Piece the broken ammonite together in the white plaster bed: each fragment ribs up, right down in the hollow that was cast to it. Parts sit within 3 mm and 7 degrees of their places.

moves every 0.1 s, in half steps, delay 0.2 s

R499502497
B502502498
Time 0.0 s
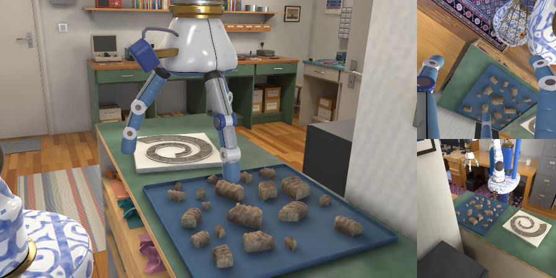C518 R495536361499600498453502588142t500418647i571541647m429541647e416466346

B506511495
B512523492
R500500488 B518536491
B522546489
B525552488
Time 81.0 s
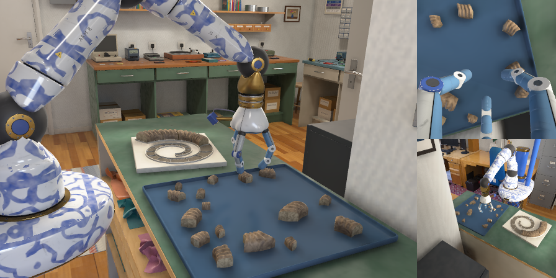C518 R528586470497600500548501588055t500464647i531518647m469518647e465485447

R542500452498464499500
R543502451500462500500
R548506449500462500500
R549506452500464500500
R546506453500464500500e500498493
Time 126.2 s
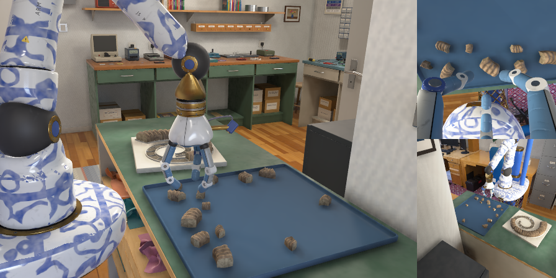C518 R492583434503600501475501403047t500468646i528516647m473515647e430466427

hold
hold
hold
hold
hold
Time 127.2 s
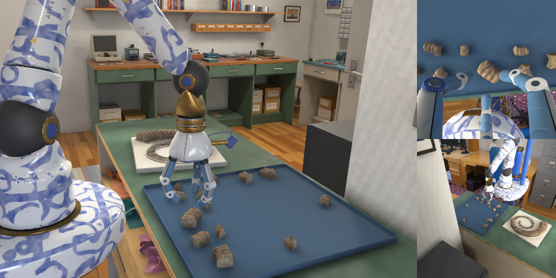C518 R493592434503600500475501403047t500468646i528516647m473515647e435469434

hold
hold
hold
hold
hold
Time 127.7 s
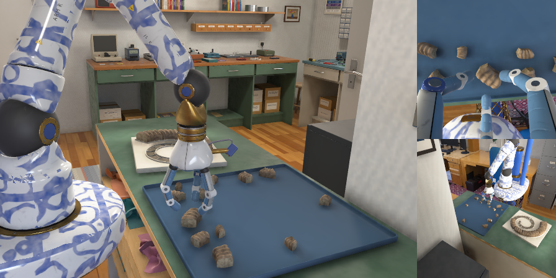C518 R493595434502600501476501403047t500468646i528516647m473515647e439470436

R501504498
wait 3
R501512494500502500500
R503522495
R501526494
R499526495
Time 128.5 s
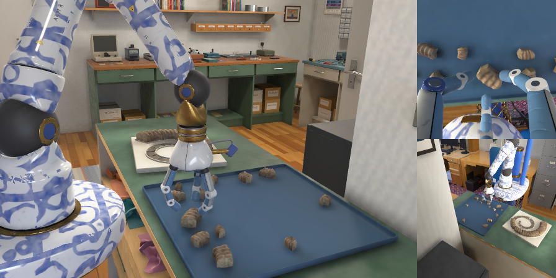C518 R493597434502600501475501403047t500468646i528516647m473515647e440472438

R499520495
R500514496
hold
hold
hold
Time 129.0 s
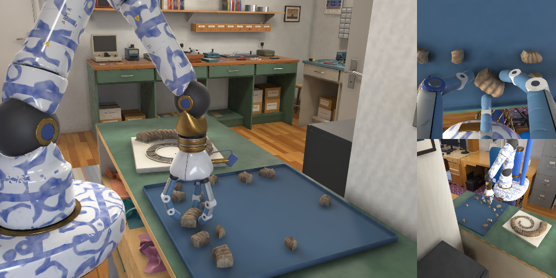C518 R493601434502600501475501403047t500468646i528516647m473515647e443473439

R500504496t500504500i495497500m504498500
hold
Rt500504500i495497500m504498500
Rt500504500i495497500m504498500
Rt500504500i495497499m504498500
Rt500499500i499500499m502499500
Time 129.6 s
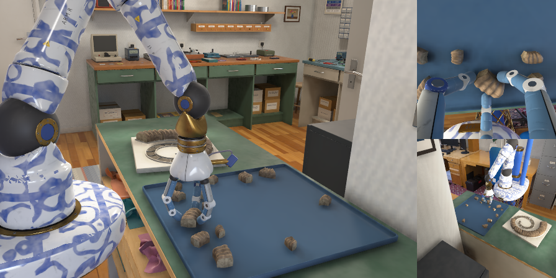C518 R493601434502600501475501403038t500473646i524514647m477513647e443473439

Rt500503499i495497498m504498498
Rt500506497i490495496m509495496
Rt500505498i492495497m507496497
Ri492496497
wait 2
R500500496
R502496497
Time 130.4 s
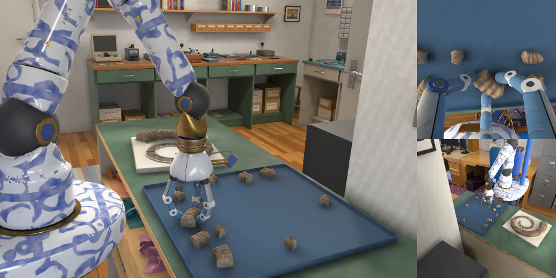C518 R493601434502600501475501403035t500474646i522512647m478512646e443473439

R502490497
R499482497
R499468497501496498500
R499454502500490500500
R498450511500480500500t500505498i491496496m508497497
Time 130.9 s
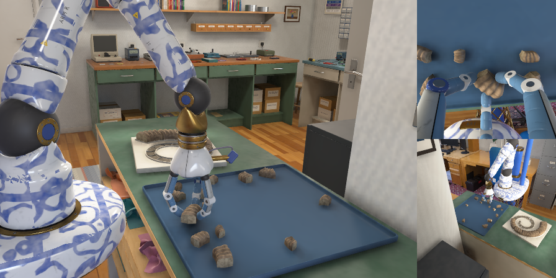C518 R493598434503600501475501403035t500474646i522512647m478512646e439471436

R496454523500468500500t500506498i490495496m509496496
R493470535500462500500i489495496m510496496
R493488544499462502500t500506498
R489498554499462502500
R489500558500462500500
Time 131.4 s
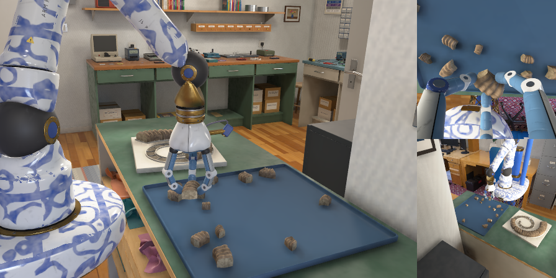C518 R492586441503600502501502400034t500474646i522512646m478512646e431467430

R486502559502460501500
R486502556502462501500
R487502555503462499500
R488500553503462499500
R488500556502462501500
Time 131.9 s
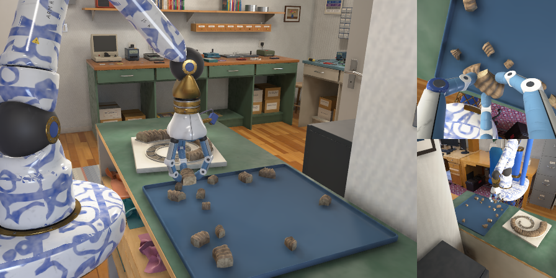C518 R489587457501600501534501406034t500475646i522512646m478512646e430468434

R487500557500462500500
R487500557501462498500
R488500556503464499500
R488500556502464501500e499530562
R490502557502462501500
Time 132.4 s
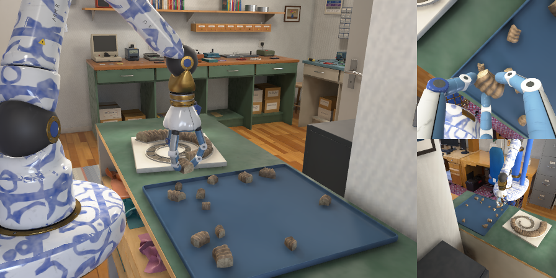C518 R486587474501600502565501424034t500475646i522512647m478512646e429470439

R489502558502462501500
R488500556500462500500
R488498556501462498500
R488498556503462499500
R488498556503462499500
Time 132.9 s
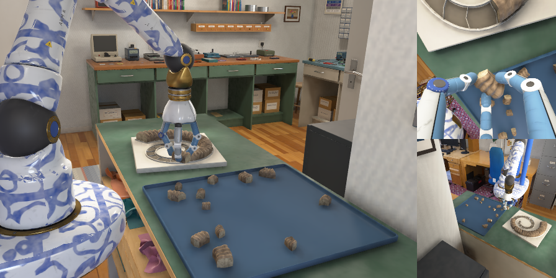C518 R482587493499600502589501455034t500475646i522512647m478512646e429474447

R488498556502462501500
R487496550502462501500i489495495m510498497
R488498544503462499500
R490500533501462498500
R493502524500464500500
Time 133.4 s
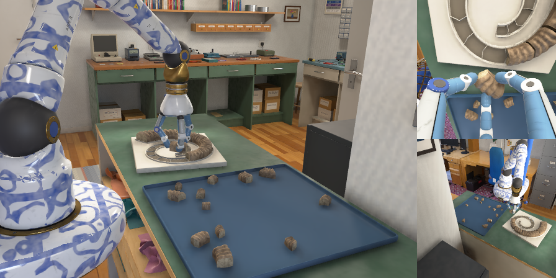C518 R479586509498600502600502490034t500475646i522512646m478512646e430478453

R495506513502470501500
R495512504503476499500
R497526498503486499500
R500538496
R500536496
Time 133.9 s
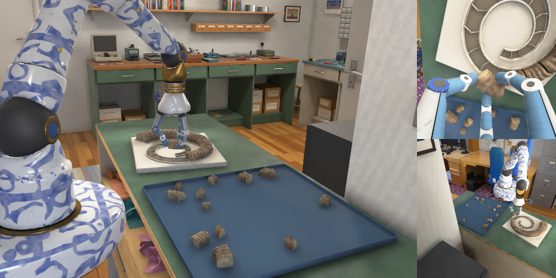C518 R477589515498600502598501519034t500475646i522512646m478512646e432480455

R498528496500500500500
R499516495
hold
R500500496
hold
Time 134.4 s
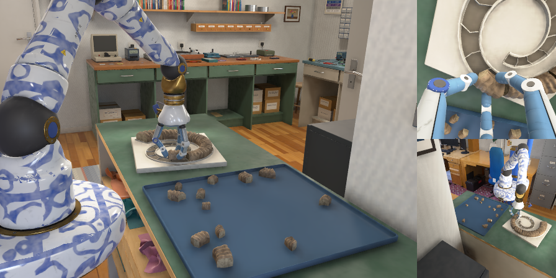C518 R477596515498600502598502520034t500475646i522512646m478512646e433482458

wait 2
R498498496
hold
R498498496
hold
Rt500504499i488496496m511498497
hold
R504502498500496500500
R510510499500492500500i488495495
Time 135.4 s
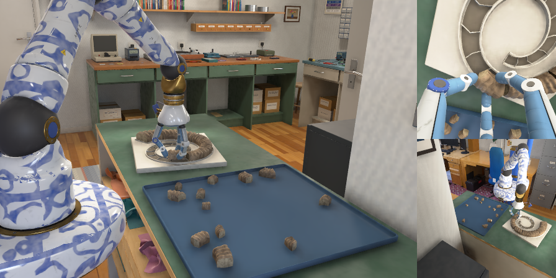C518 R477596515498600502598502520034t500475646i522513646m478512646e433482458

R510512499500492500500m510497496
R505512496
Rt500502499i494498498m505499498
R498502496t500501500i500500501m500500501
Rt500499500i501500500m499501500
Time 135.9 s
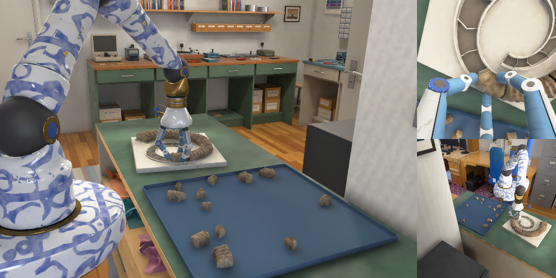C518 R478598515498600501597502524034t500476646i522513646m478513646e435484460

Rt500498500i501501500m499501500
Rt500497500i501501499m499501499
Rt500498500
R500500496
hold
R502500497501496498500
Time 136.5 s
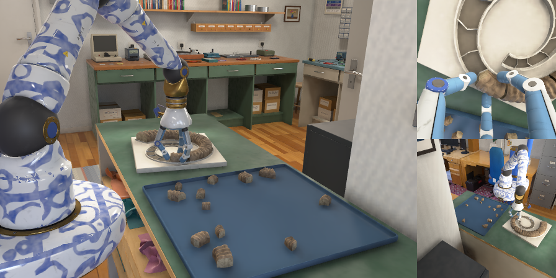C518 R478598515498600501597502524039t500473646i524514646m476514646e435484460

R504500498501492498500
R508500498500490500500i501500500m499501500
R510500499500490500500
R507500500500490500500
R504502498
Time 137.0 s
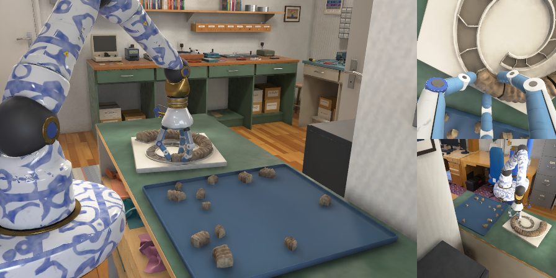C518 R480598516498600501595502531041t500471646i525514646m476515646e436484460

R500502496502500501500t500503499
R497500494502506501500t500504499
R496494495500506500500
R498484496500504500500t500504499e491522527
R499476495500504500500
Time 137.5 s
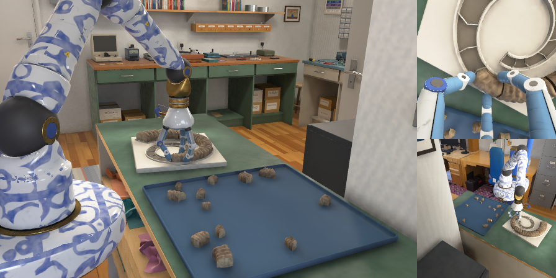C518 R480598515497600501595502531041t500472646i525514646m475515646e436484459

R499470495
R500474496t500501500
Rt500498501
Rt500497501
R498500496
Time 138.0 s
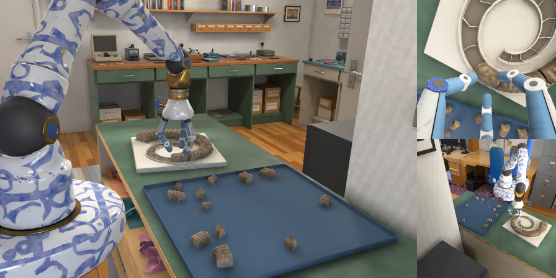C518 R480592515498600501596502529040t500474646i525514646m475515646e434482457

hold
R500488493501498498500t500497500i501501500m499500500
R501468487501494498500
R502466473500486500500
R507482453500474500500m499500500
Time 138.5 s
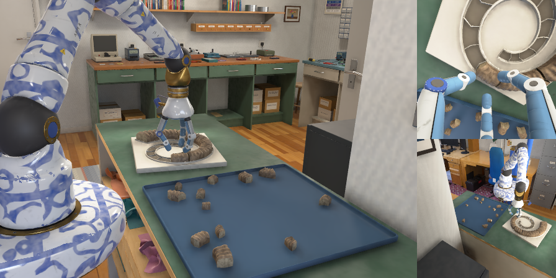C518 R480588515498600502595501531043t500470646i526515646m475515646e433480455

R512496431500466500500
R519498412500464500500
R523498400500462500500
R528500396499462502500
R530502393497464501500
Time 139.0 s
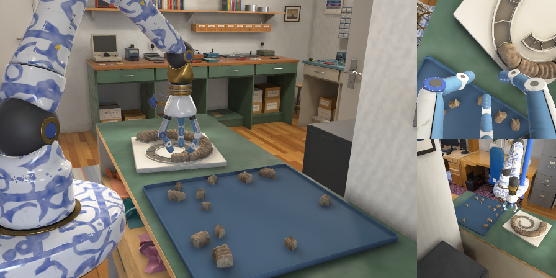C518 R483586496498600502581501558045t500469646i526515646m474515646e436472443

R530502393498464499500
R530502393500462500500
R531504391499462502500
R530504393497464501500
R528502392498464499500
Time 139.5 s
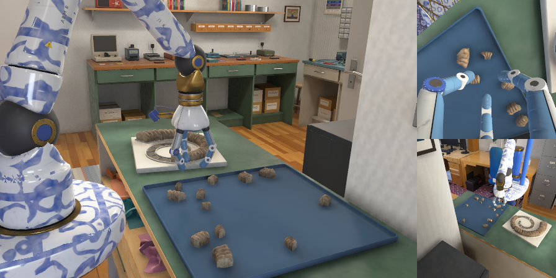C518 R491586467497600501556501583045t500469646i526515646m474515646e439468428

R527500391498462499500
R525498390498462499500
R523498389499462502500
R525502390499464502500
R528504392498464499500
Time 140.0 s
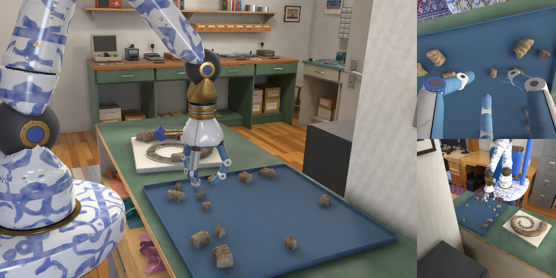C518 R498586438498600500524501597045t500469646i526515646m474515646e441466418

R533502392498462499500e525508501
R532506398497462501500
R523516409497462501500
R515526423498464499500
R513530438500462500500
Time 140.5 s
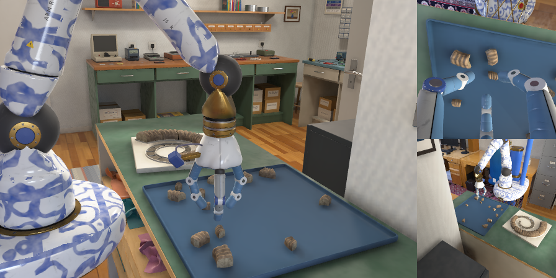C518 R505587411498600499489501599045t500469646i526515646m474515646e448467412

R510532455500468500500
R508530470498478499500
R503520483498488499500
R502510489
R500504496
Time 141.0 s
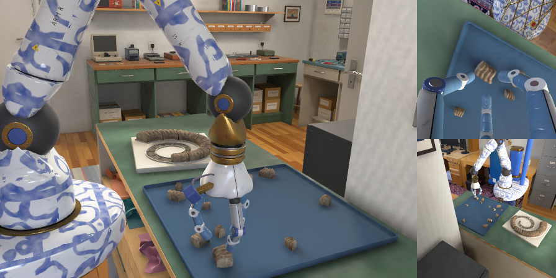C518 R507593401498600498465501594045t500469646i526515646m474515646e455470409

hold
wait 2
R500504496
R500506496
hold
hold
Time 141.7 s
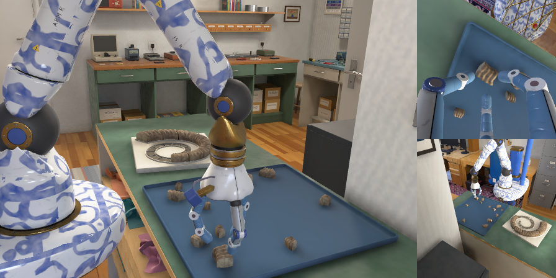C518 R508594400499600497465502594045t500469646i526515646m474515646e456471409

hold
R500516493
R500528488
R501534491
R500532496
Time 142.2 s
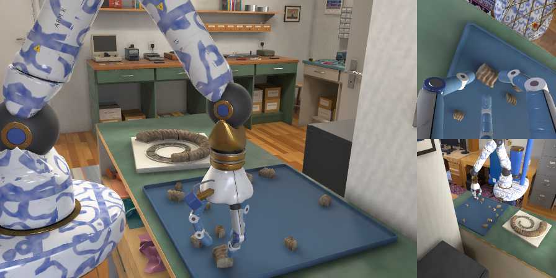C518 R508596400499600497465502594045t500469646i526515646m474515646e457471409

R500524496
R499516495
R499510495
hold
hold
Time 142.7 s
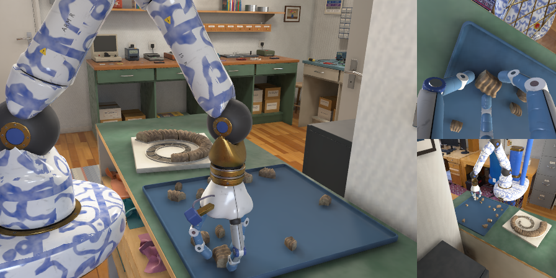C518 R508602399498600497465502594045t500469646i526515646m474515646e462474408

Rt500502500i498499500m502499500
Rt500504500i496498500m504498500
hold
Rt500504500i496498500m504498500
Rt500504500i496498500m504498500
Rt500504500i496498500m504498500
Rt500504500i501500500m499500500
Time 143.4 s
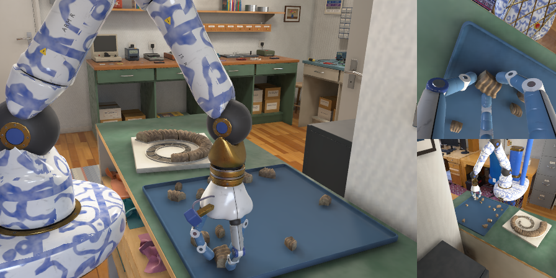C518 R508602399499600497465502594035t500475646i522513647m478513647e462474408

Rt500501500i497498499m503498499
Rt500504498i493496497m508496497
Ri491495496m509495496
Rt500504499i491496497m509496497
Rt500504499
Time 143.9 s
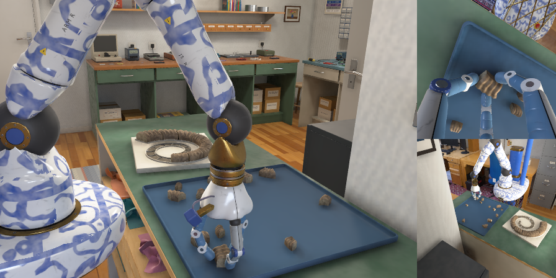C518 R508602399499600497465502594032t500477646i521512647m479512647e462474408

hold
Rm508498497
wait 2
R499500497
R499496497
R499490497i491498497
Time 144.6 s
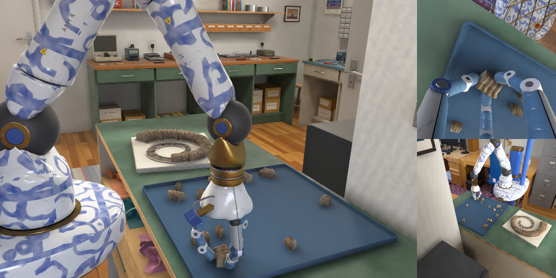C518 R508602399499600497465502594031t500478646i521511647m479511646e462474408

R500482496
R499468497502504501500
R496456502502510501500
R493452517500520500500
R488454532500530500500
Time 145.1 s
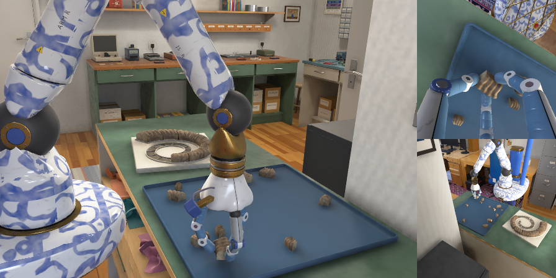C518 R507597400498600498466502594031t500478646i521512647m479511646e458472408

R483468546500536500500
R477486556502538501500
R474496568502538501500
R473498574502536501500
R475500575502536501500
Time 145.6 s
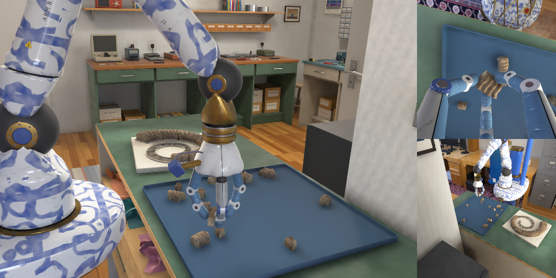C518 R504587410498600498493502600031t500478646i521512647m479511646e446467411

R476502574502536501500t500503499m509498497
R475504575502538501500
R473506574502538501500
R474506573502536501500
R474504573502536501500i491498497m509498497
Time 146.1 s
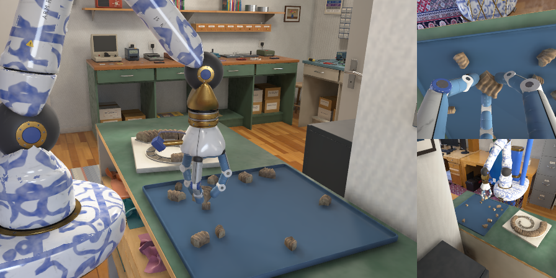C518 R496586435498600499531502595031t500478646i521512647m479512646e439465417

R471502573502538501500e496510551
R470500575503538499500
R470498575503536499500t500502499
R469498572502536501500
R469498572502538501500m509499497
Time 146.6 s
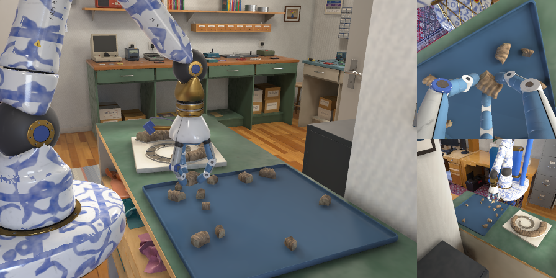C518 R488587456498600500562502579031t500478646i521512647m479512646e436466423

R469500572502538501500
R472500572503536499500
R474502573501536498500
R473502574500538500500
R473500574502538501500
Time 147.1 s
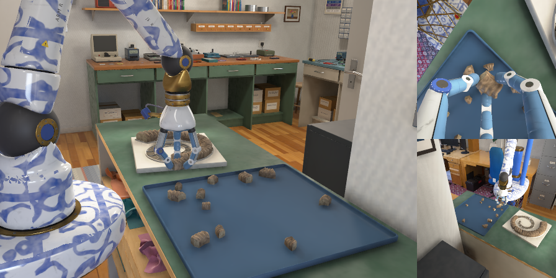C518 R481586477498600501585501553031t500478646i521512647m479512646e434468432

R471500573503536499500
R469500570503536499500
R468500571502536501500
R469500572502536501500e483542580
R474500568503536499500
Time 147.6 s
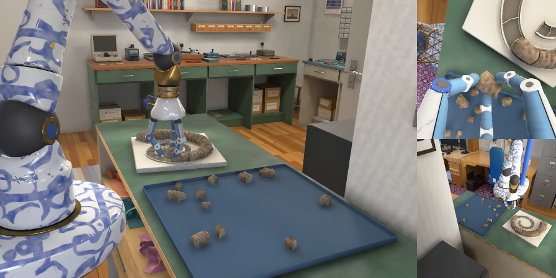C518 R473586498498600501598502520031t500478646i521512647m479512646e430472444

R478500561501538498500
R484500547501536498500i490498497
R488504532503534499500
R493512517503530499500
R496522507502524501500
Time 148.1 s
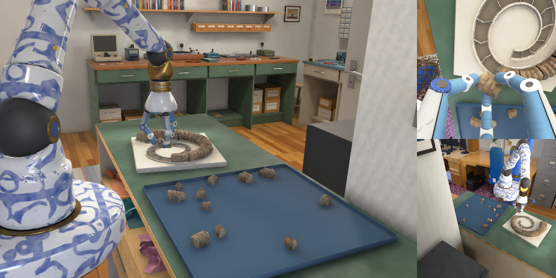C518 R468587514499600501599501489031t500478646i521512647m479512646e426477453

R497532501500514500500
R499538497
R500534496
R501528494
R501516494
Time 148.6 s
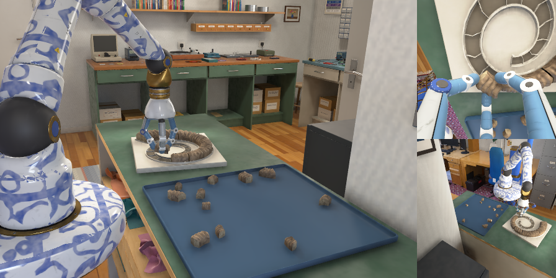C518 R467593517499600502596501471031t500478646i521512647m479512646e426481458

hold
hold
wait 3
R498498496
hold
R498498496
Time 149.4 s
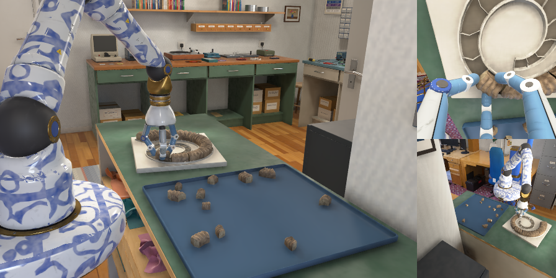C518 R467597517499600502596501471031t500478646i521512647m479512646e427482460

Ri490498496
hold
R500500496
R503504495
R505506496
R504506498
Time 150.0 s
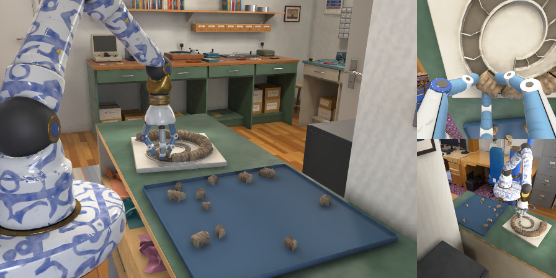C518 R467597517499600502596501471031t500478646i521512646m479512646e427482460

R502506497t500501500i493499498m507499498
Ri497499499m502500499
Rt500499500i501500500m499500500
Rt500498500i501501500m499501500
Rt500497500i502501500m499501500
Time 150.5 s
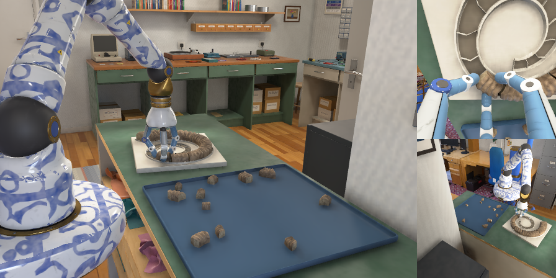C518 R468598517499600502596501471032t500478646i522512647m478513647e427483460

Rt500497500i502501500m498501500
hold
Rm499501500
R499500497502498501500t500498500
R503500495502494501500
R509500492500488500500
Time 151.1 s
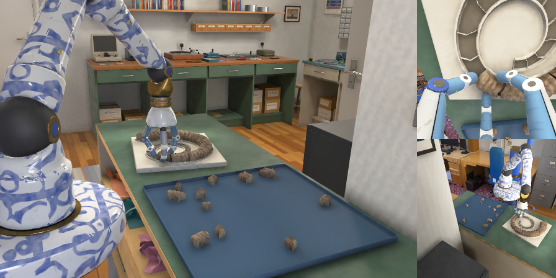C518 R468598517499600502596501472038t500474646i524513647m476514647e427483460

R509500492501486498500t500499501
R508500493501486498500
R506500494500490500500
R504502498
R499500497500502500500
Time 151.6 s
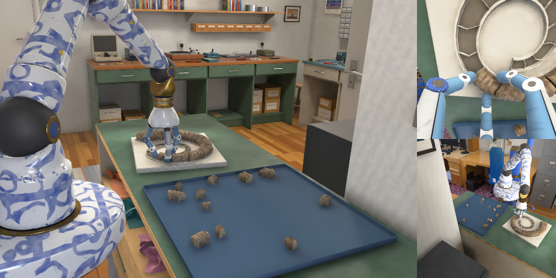C518 R470598517499600502599501483040t500472647i524513647m476514647e429483460

R495498497500506500500
R495488497500508500500t500501499
R496478495
R499472495
R499472497501502498500
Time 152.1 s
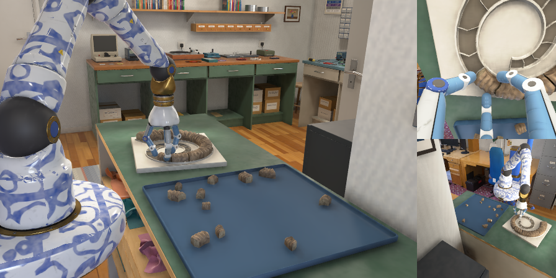C518 R469596517499600502598502479040t500472646i524513647m476514647e428482459

R499482497
hold
hold
hold
R503478495t500498501i501501500m499501500
R512460491
